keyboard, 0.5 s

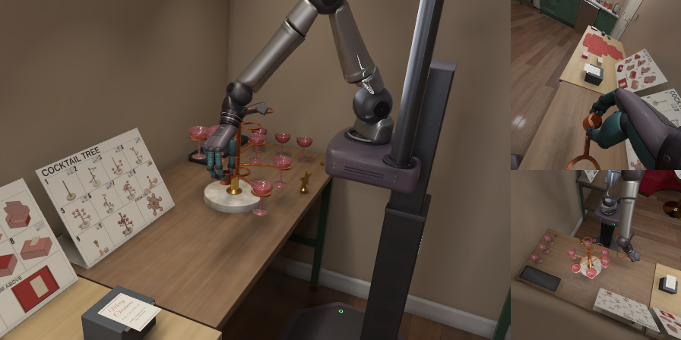R -54 520 1132, 15 98 -12, -61 -1 -79, 23, tips 14 26 124, 24 64 125, 6 66 125, -10 43 56, -22 42 51. Base. Camera 775, 2 41 91, 100 -6 0

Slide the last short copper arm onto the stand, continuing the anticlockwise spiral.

> d3 r101 w19 x15
